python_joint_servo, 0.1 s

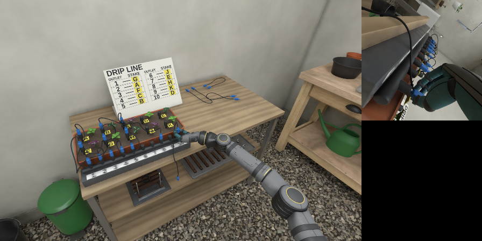R joints 28 91 96 46 -16 30 -158, 777 104 931, 98 16 -14, -15 98 12, 7, tips 10 29 104, 19 48 105, 4 50 106. Torso joints 415. Base. Camera 153 366 1544, 71 -31 -63, -40 -92 0
arm.servo_j([0.489, 1.584, 1.682, 0.795, -0.284, 0.516, -2.753])
arm.gripper.move(0.007)
arm.move_thumb(0.010, 0.029, 0.104)
arm.move_index(0.019, 0.048, 0.105)
arm.move_middle(0.004, 0.050, 0.106)
torso.move(0.415)
base.move(0.000, 0.000, 0.000)

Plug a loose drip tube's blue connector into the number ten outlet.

arm.servo_j([0.490, 1.596, 1.679, 0.795, -0.286, 0.515, -2.760])
arm.gripper.move(0.000)
arm.move_thumb(0.017, 0.059, 0.089)
arm.move_index(0.017, 0.029, 0.096)
arm.move_middle(0.004, 0.038, 0.100)
